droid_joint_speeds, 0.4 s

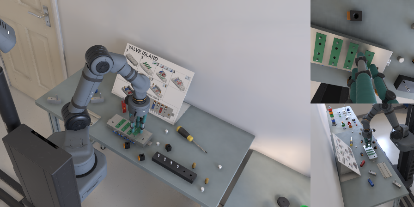R joints -43 76 16 125 -11 46 -106, 414 -45 924, -1 1 -100, 87 -49 -1, 30. Torso joints 736. Base. Camera -434 -607 2087, 63 35 -69, 55 -83 7

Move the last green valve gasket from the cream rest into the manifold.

[0.00, 0.00, 0.02, 0.01, 0.01, -0.03, 0.01, 0.81, 0.000, 0.000, 0.000, 0.000]
